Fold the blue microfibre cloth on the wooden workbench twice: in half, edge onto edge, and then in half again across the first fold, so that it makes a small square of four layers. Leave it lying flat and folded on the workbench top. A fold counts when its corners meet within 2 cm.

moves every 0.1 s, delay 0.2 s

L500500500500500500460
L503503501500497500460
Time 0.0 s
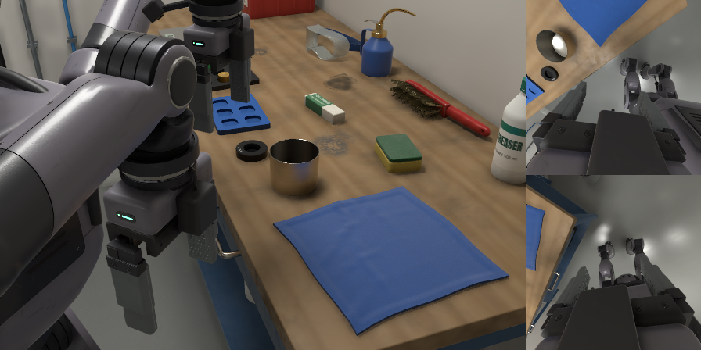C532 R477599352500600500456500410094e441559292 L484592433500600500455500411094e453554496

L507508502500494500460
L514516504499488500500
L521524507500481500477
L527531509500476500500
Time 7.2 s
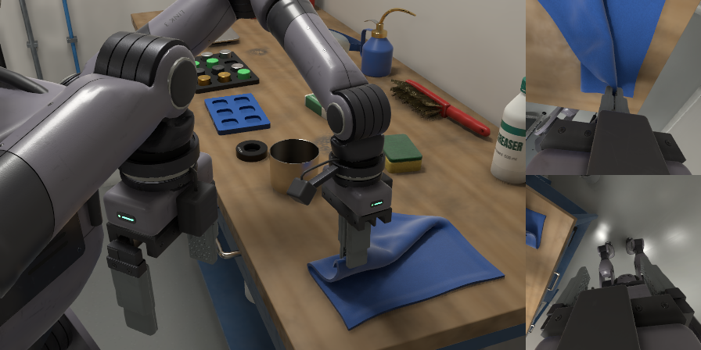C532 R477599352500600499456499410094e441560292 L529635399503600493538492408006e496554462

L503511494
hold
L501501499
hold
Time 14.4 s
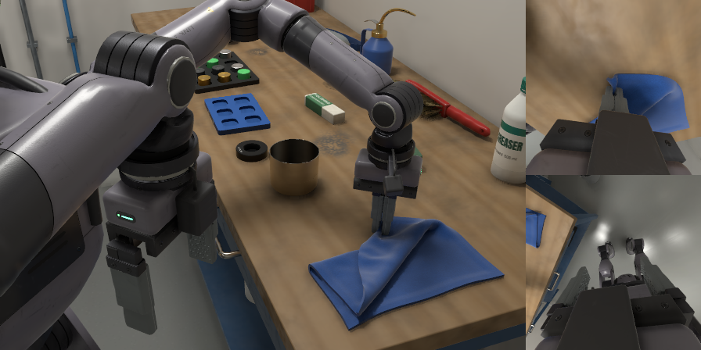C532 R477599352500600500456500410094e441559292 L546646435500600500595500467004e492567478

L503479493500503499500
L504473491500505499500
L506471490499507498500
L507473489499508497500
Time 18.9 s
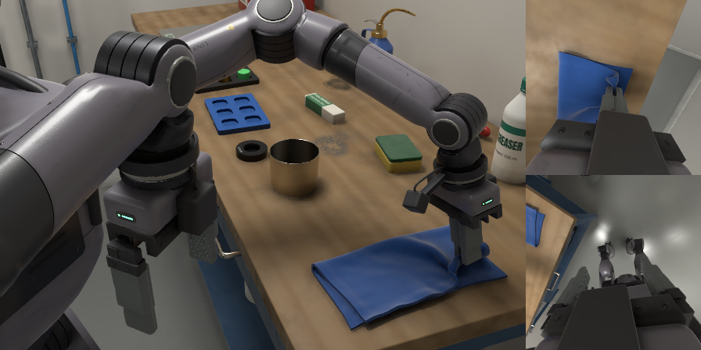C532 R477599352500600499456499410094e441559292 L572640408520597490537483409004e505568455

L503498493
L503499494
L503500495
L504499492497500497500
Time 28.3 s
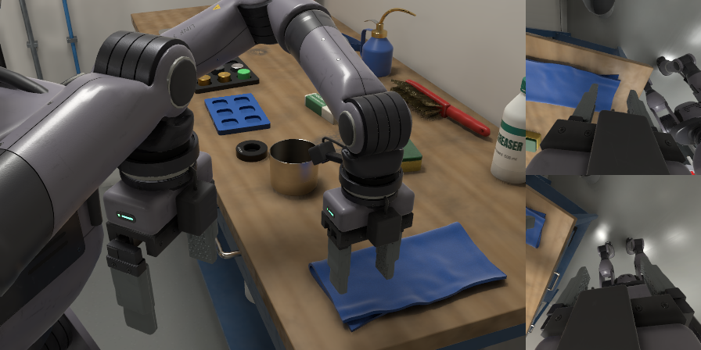C532 R477599352500600500456500410094e441560292 L527626384500600500407500464055e502559451

L492519522500502500500
L490525526500503500500
L491526524e495507521
L493524518500501501500e496504514
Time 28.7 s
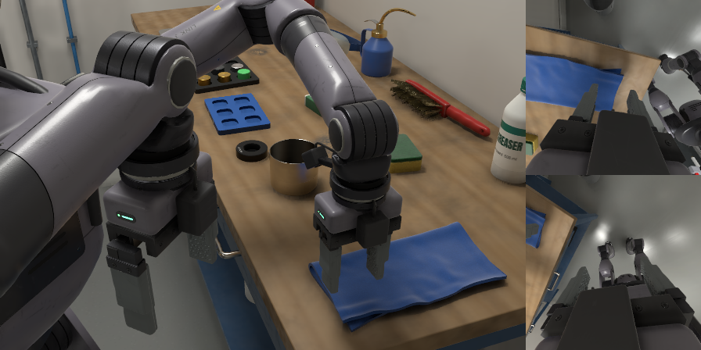C532 R477599352500600500456500410094e441560292 L525634392500600500406500466055e501562459

L496521510500501500500
L499518504e501501499
L500514500e501497496
L500509500e501496495
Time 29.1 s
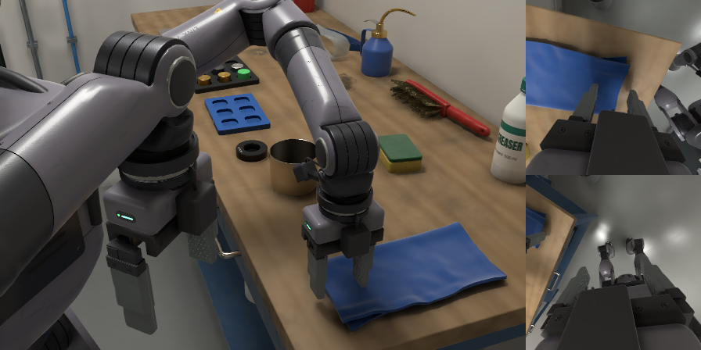C532 R477599352500600500456500410094e441560292 L523643397500600500405500468055e500564462

L500505500e500497497
hold
hold
hold
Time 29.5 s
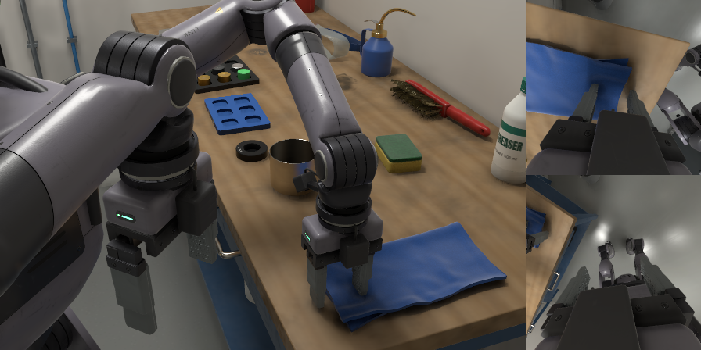C532 R477599352500600500456499410094e441560292 L523645397501600500405501468055e501562460

L501502501500500501486
L503502501500500501473
L504502502
L504502502500500500460
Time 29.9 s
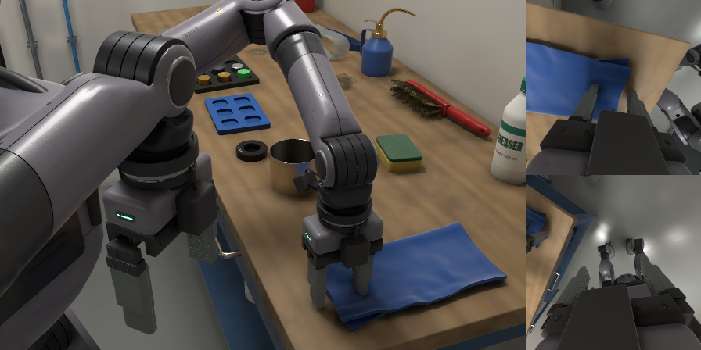C532 R477599352500600500456500410094e441560292 L524646397500600500405500468055e501563460

L504502502500500500474
L503502502500500500493
L504502502500500500493
L504502502500500501495
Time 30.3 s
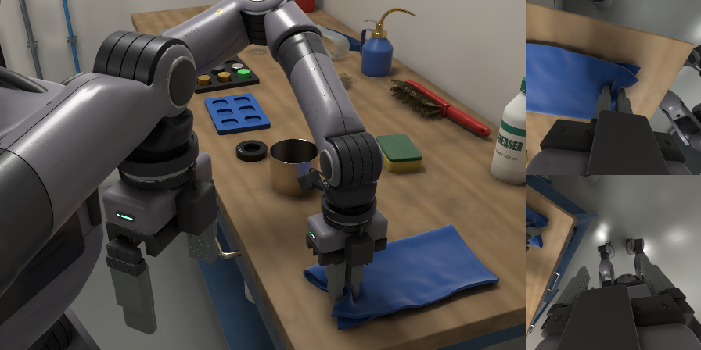C532 R477599352500600500456500410094e441560292 L525645398501600500405501468009e501563461

L504502502
hold
L502502501
L502500501
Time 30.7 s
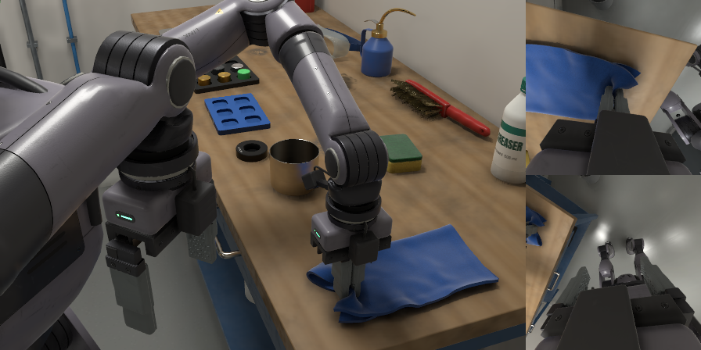C532 R477599352500600500456500410094e441560292 L526645398500600500405500468007e501563461

L503496502
L505490502500500499500
L509481503
L512474504
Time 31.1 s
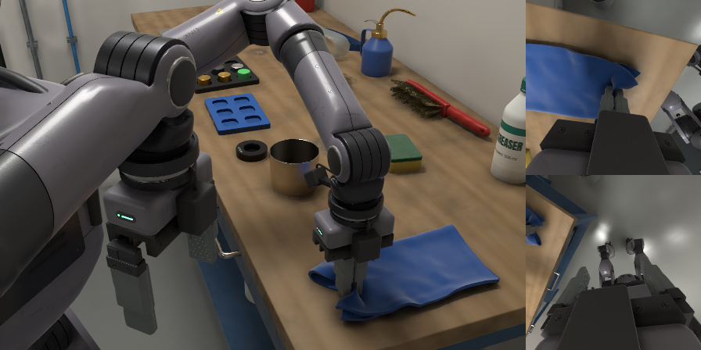C532 R477599352500600500456499410094e441560292 L527643399500600500405500468007e500563461

L514472506499500499500
L517473507499500498500
L525473510499500497500
L531475512499500496500
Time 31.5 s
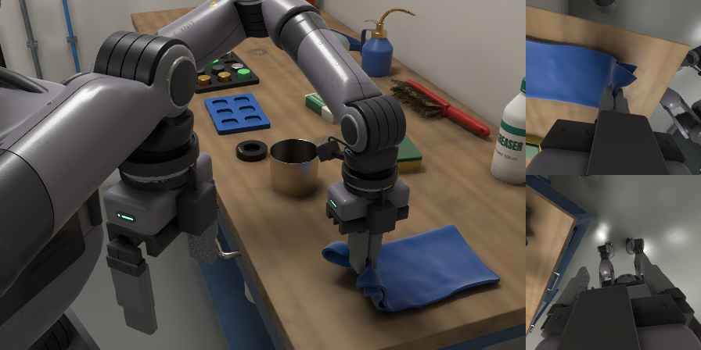C532 R477599352500600500456500410094e441560292 L533632401502600499405502468007e498560464

L531479512498500496500
L527485511498500496500
L516492506
L506497502
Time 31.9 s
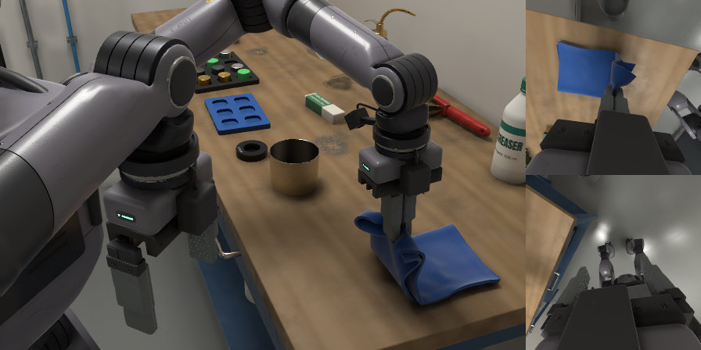C532 R477599352500600500456500410094e441560292 L546623405507600496406506468007e497559465

hold
hold
hold
L508507503500500499500
L517513506
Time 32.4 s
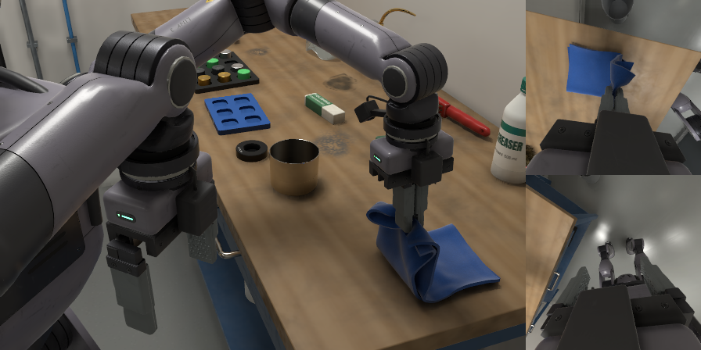C532 R477599352500600500456500410094e441560292 L547622406508600495406506468007e497559464

L526519510500500498500
L529521511499500497500
L525520510499500497500
L519518508499500497500
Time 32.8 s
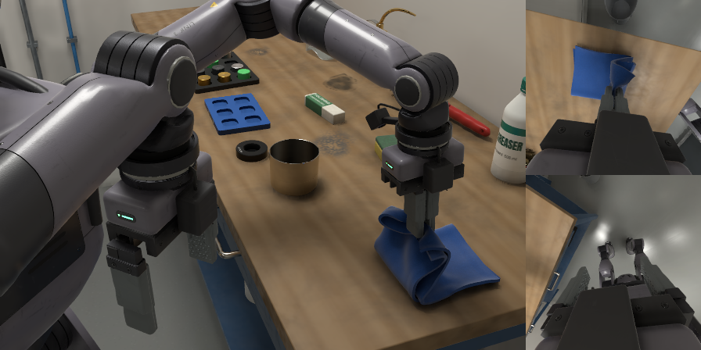C532 R477599352500600500456500410094e441560292 L557629409510599495406508467007e500563462

L514516505
L512515504499500498500e504503495
L509512503
L505508503
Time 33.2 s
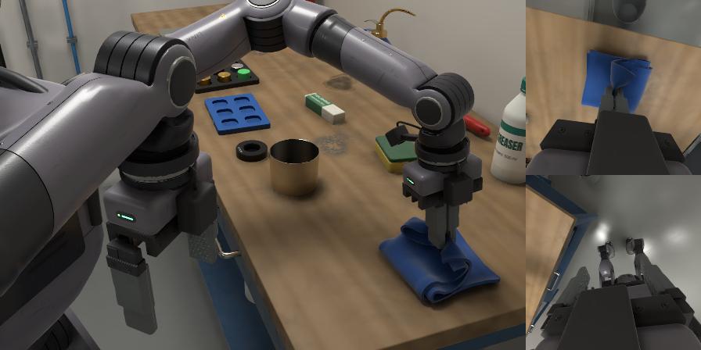C532 R477599352500600500456500410094e441559292 L563636411513599493406510467007e502566460

L502504502
hold
hold
hold
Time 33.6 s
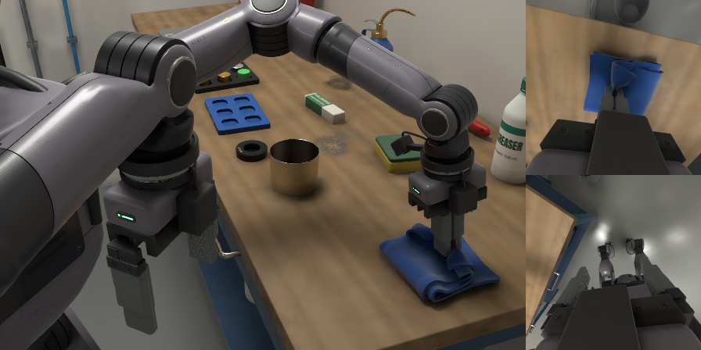C532 R477599352500600500456499410094e441559291 L565639412513599493406510467007e503567460

L502500500
L503500501500500500517
L503500501
L502499501500500499540
L505499501500500499540
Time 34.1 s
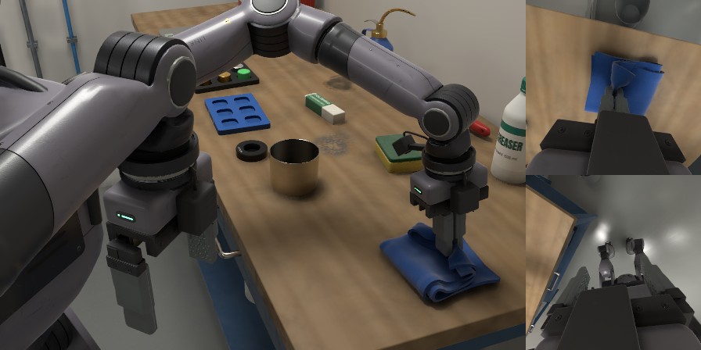C532 R477599352500600500456500410094e441559291 L566639412513599493406510467007e503567460

L508499503500500500540
L510499504500500500529
L511499505
L512499504
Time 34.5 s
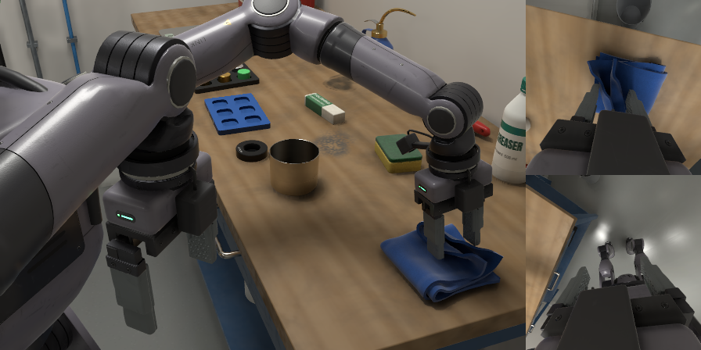C532 R477599352500600500456500410094e441559291 L569638413514599492406511467070e504568458

L511500504
hold
L502500501
hold
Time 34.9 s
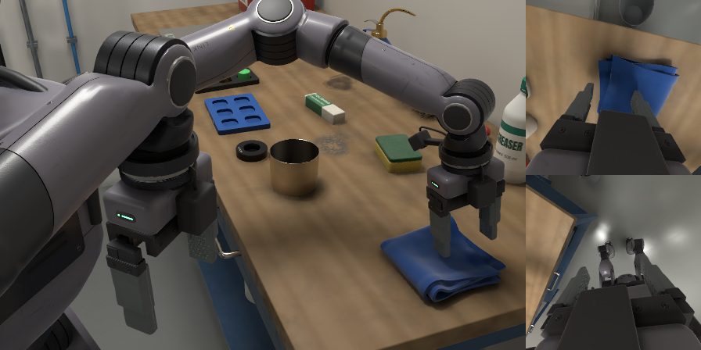C532 R477599352500600500456500410094e441559291 L573638415514599492406511467070e505569456

hold
L503496501
L506492502
L506487502501500501500
L505483502
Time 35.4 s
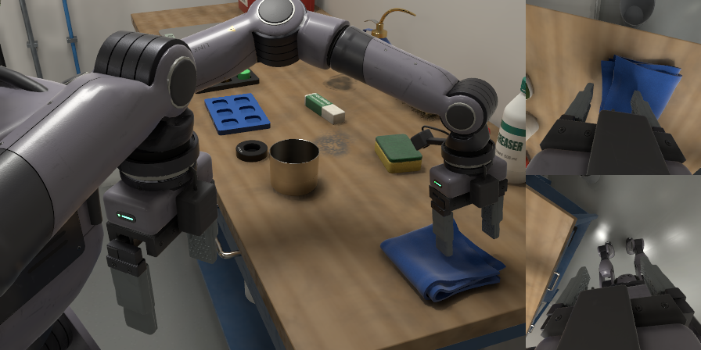C532 R477599352500600500456499410094e441559291 L575636415514599492406511467070e505569455

L503477501
L501474500500500501500
L493470496501500502500
L484467491501500502500
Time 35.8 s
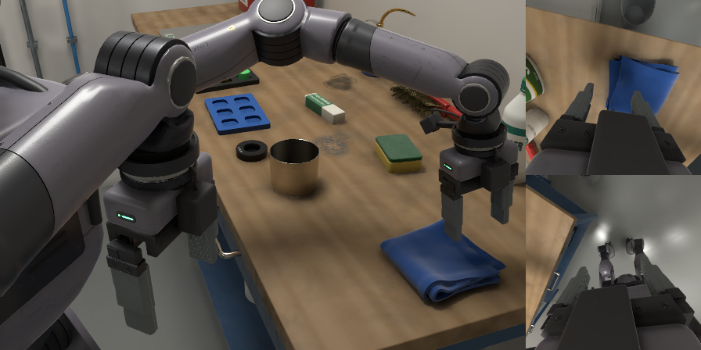C532 R477599352500600500456499410094e441559291 L576629415513599493406510467070e505567453

L473464485501500502500
L467465482501500502500
L470472484501500502500
L478481488
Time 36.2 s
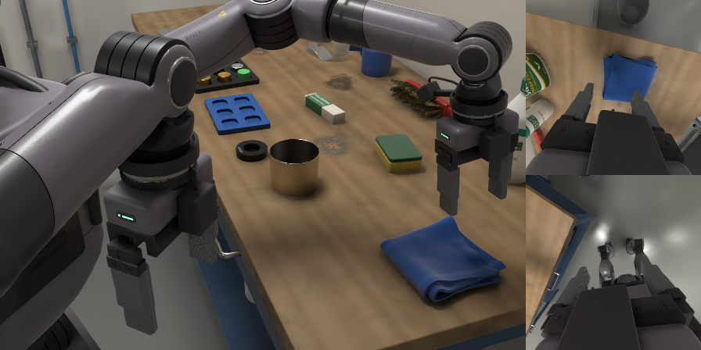C532 R477599352500600500456499410094e441559291 L567615411510599495406508468070e501558455

L488490493500499502500
hold
hold
hold
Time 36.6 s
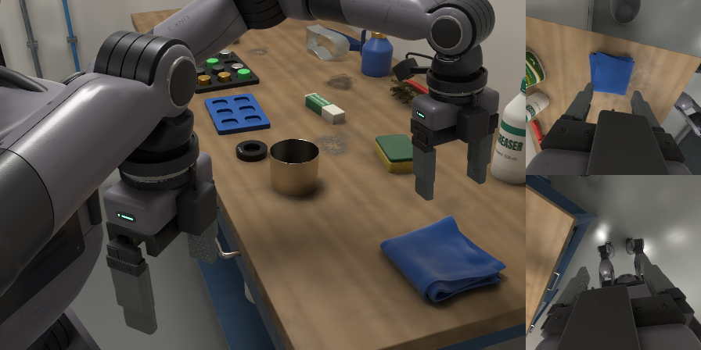C532 R477599352500600500456499410094e441559292 L559608407509600496406507467070e499555456

hold
L500501500
R500505500e500505500 L500505500e499505500
R500513500e500513500 L500513501e499512500
R500521500e500520500 L500521500e499519501
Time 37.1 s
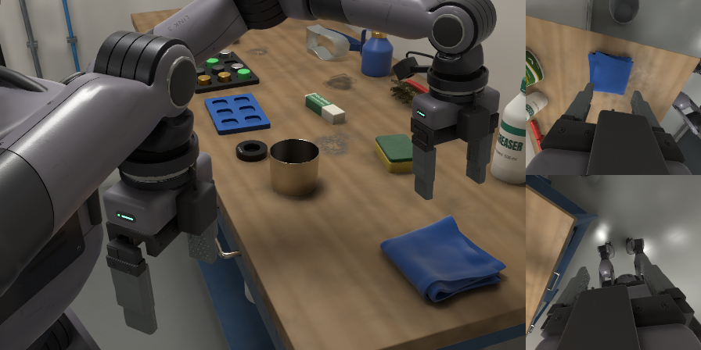C532 R477599352500600500456500410094e441560291 L559608407508600496406506467070e499556456

R500526500e501523499 L500526500e500522501
R500525500e501523499 L500525500e500522501
R500521500e500521500 L500521500e500521501
R500519500e500520500 L500519500e500521501
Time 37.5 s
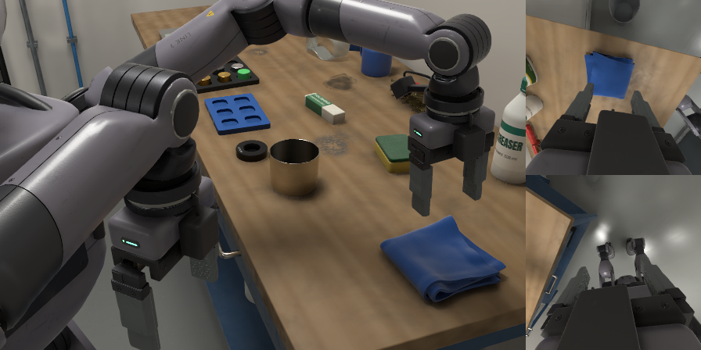C532 R477609352500600499456499410094e442569291 L559617407508600496406506467070e499564456

R500518500e500519500 L500519500e500520500
R500515500e499517501 L500515500e499518499
Re499511502 L500507500e499511499
hold
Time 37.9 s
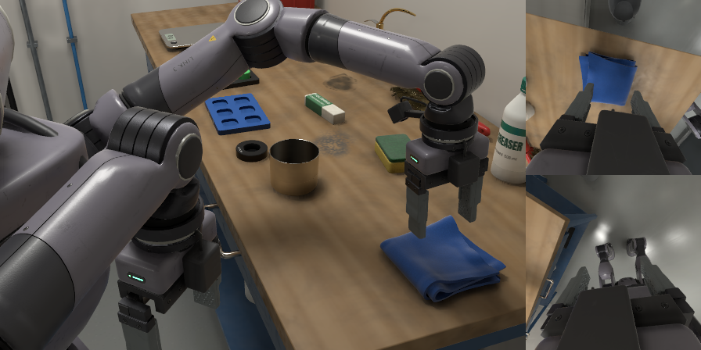C532 R477618352500600500456500410094e441577291 L559626407508600496406506467070e499573456

hold
hold
hold
L508504500498501500474
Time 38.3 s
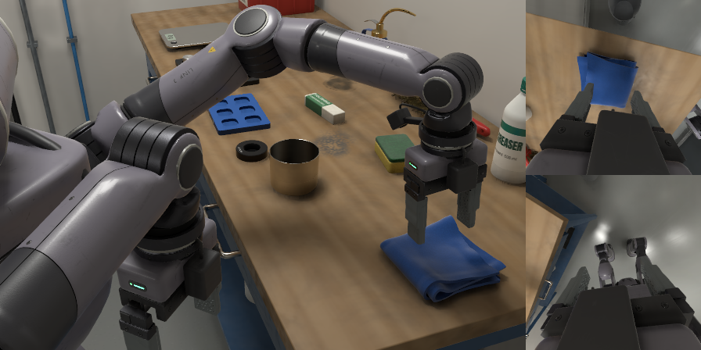C532 R477618352500600500456500410094e441578292 L559626407508600496406506467070e499574456

L517508499496501500500
L526514499495500501500
L531517498494500501500
L529518498494500501500
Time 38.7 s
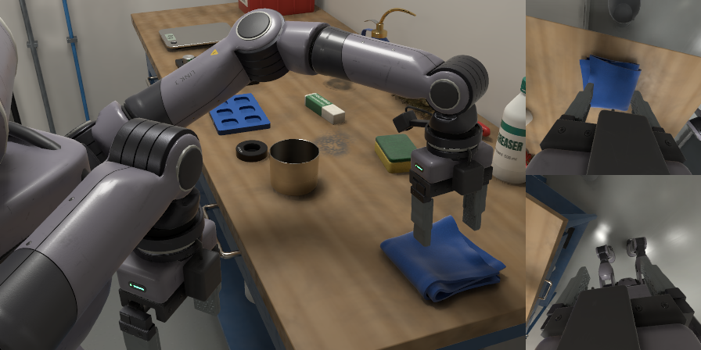C532 R477618352500600500456499410094e441578292 L564629407508599492405505468070e502577452

L522517499495500501500
L512515500497500500500
L504514500
L500513500
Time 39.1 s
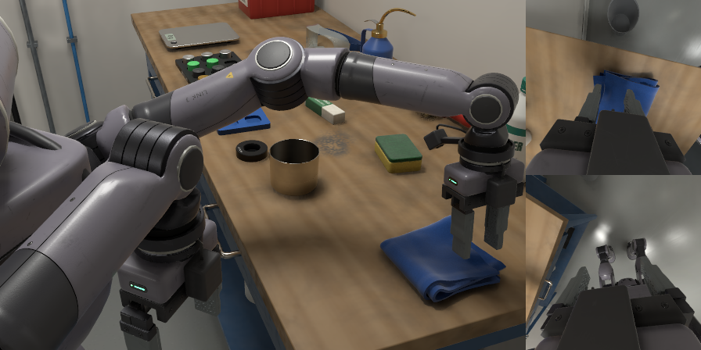C532 R477618352500600500456500410094e441578292 L575637406505599484405499467044e506585445

L500513500
L500510500
L500507500
hold
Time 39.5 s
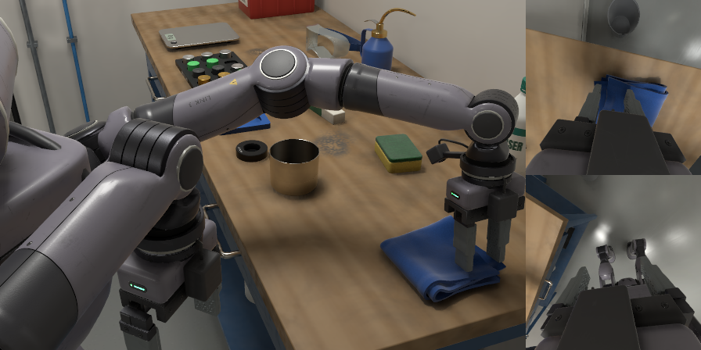C532 R477618352500600500456500410094e441578292 L575641406506598484405500467044e507586447

L500502500
hold
hold
L498500499500501500490
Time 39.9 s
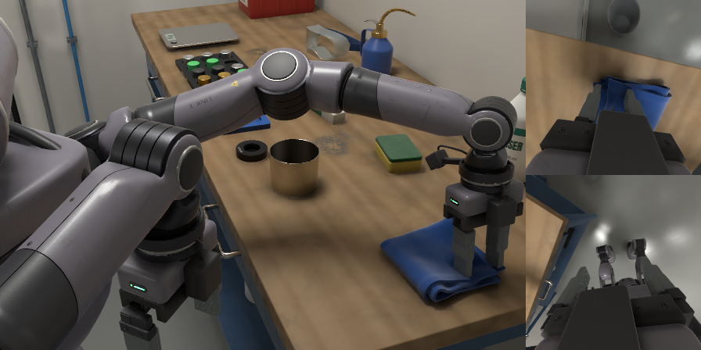C532 R477618352500600500456500410094e441578292 L575643406506598483406500467044e507587447

L496500498500501500490
L495500498500500500490
L494501498
L494501498500500500490
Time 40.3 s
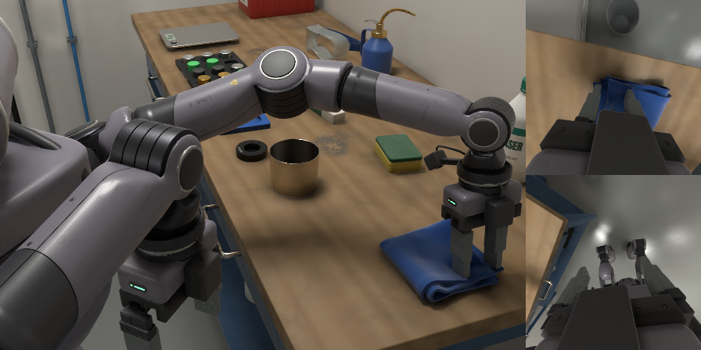C532 R477618352500600500456500410094e441578292 L574643405506598483405500468034e506586448

L494501498500500500490
L495500498500500500490
L495500498500500500490
L496501498500500500490
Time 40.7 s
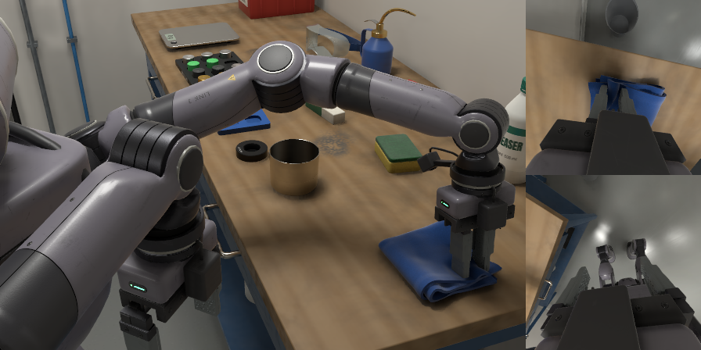C532 R477618352500600500456500410094e441578292 L571643404506598484405500468024e505585450

L498500499500500500493
L500499500500500500493
L501498501
L501496501
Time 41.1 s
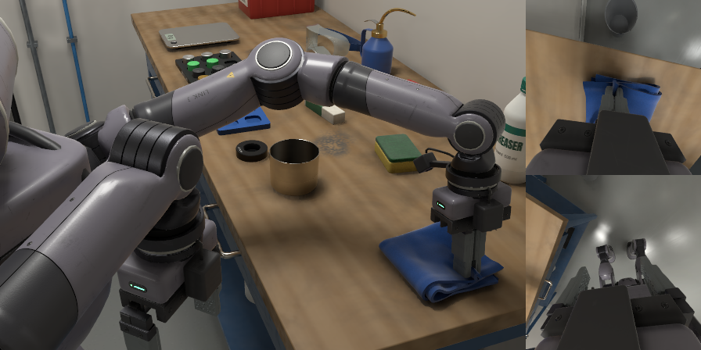C532 R477618352500600500456500410094e441578292 L570642404506598484405500468006e505584451

L502493501
L502492502500500500490
L502492502
L503495503
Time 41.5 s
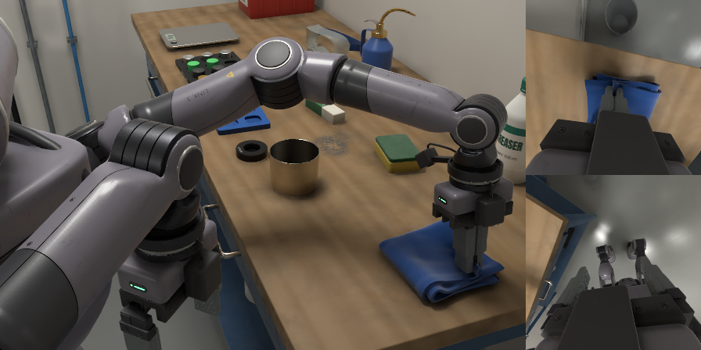C532 R477618352500600500456500410094e441578292 L571640405506598484405500468005e505584450

L504499504
L504502505
L504501505
L504501504
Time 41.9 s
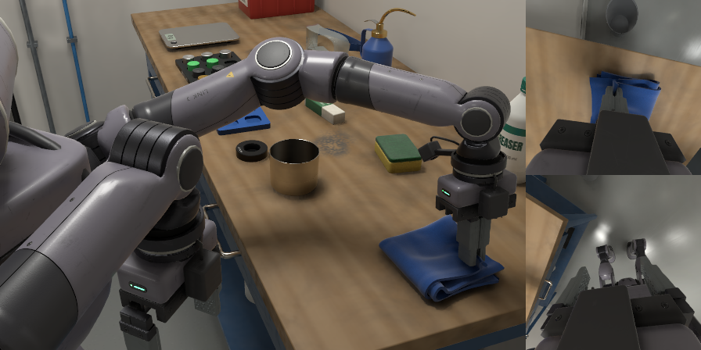C532 R477618352500600500456500410094e441578292 L572639406506598484405500468005e505584450

L503501503
hold
hold
L501502501
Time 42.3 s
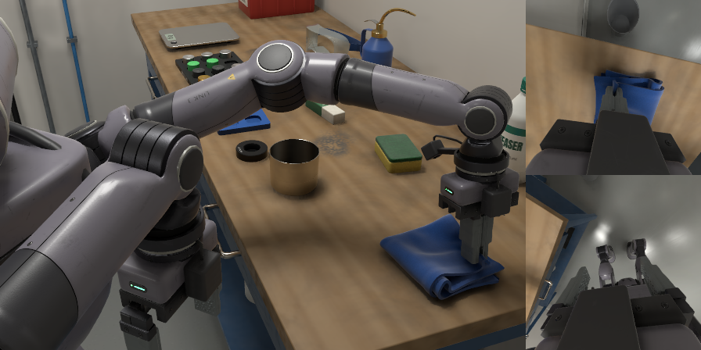C532 R477618352500600500456500410094e441578292 L573639407506598484405500468005e506585449

L502503501500500500516
L502502501500500499500
L502500500501499498534
R500500500 L504499501501499498500
L505500502501500498514
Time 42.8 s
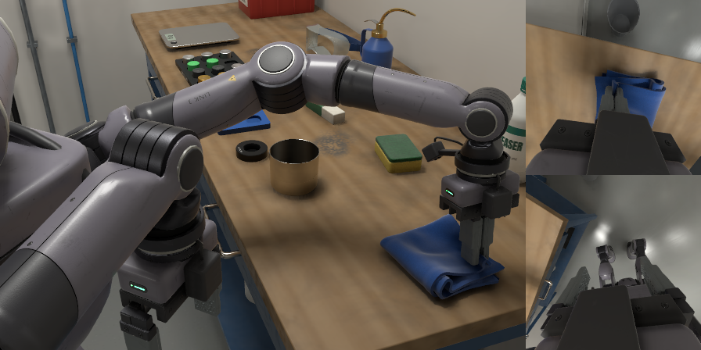C532 R477618352500600500456500410094e441578292 L574640408507598484405501468035e506585450

L507500503501500498500
L508499503501500498500
L508499503501500498500
L506498502501500498500
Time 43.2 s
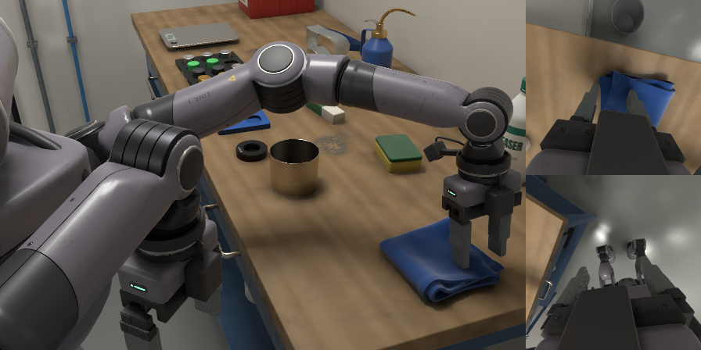C532 R477618352500600500456500410094e441578292 L577640409510598485406504467052e506585448

L503494502
L502489501500500499500
L501484501
L501481502500500500518
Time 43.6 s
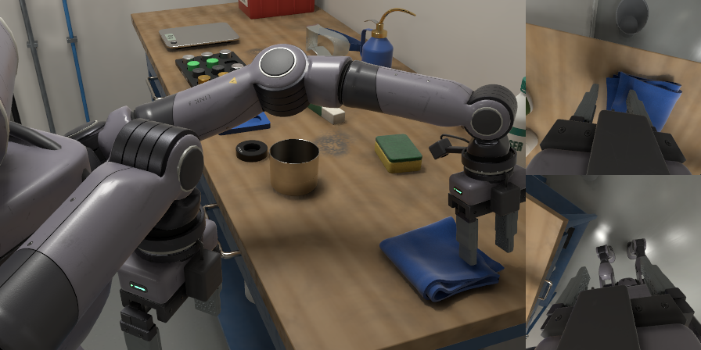C532 R477618352500600500456500410094e441578292 L579638409512598486406507468052e506585447

L500481502499500502500
L499483503498500504500
L499486503499500504500
L499489502499500504500
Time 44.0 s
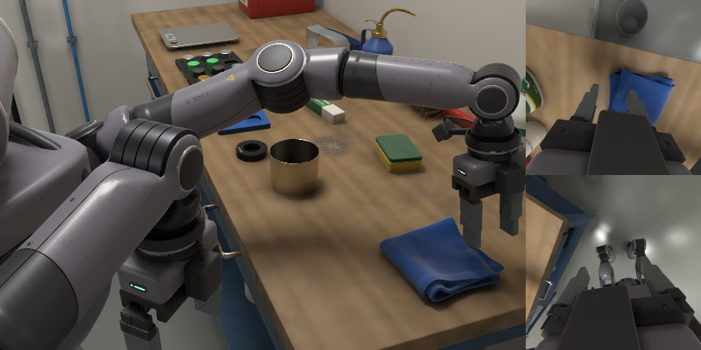C532 R477618352500600500456500410094e441578292 L579631410510598485406505468071e506583444

L499494501
hold
hold
L494509504504500502490
